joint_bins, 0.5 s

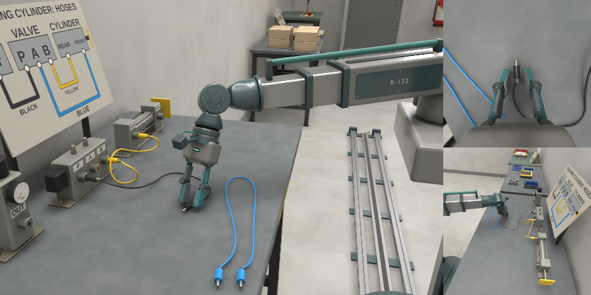R joints -26 85 63 84 20 -69 -54, 622 356 23, 11 42 -90, 97 -26 0, 28. Torso joints 639. Camera 347 1111 490, 24 -89 -39, -97 -26 0

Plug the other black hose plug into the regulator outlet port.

128 127 128 128 128 129 128 0 128
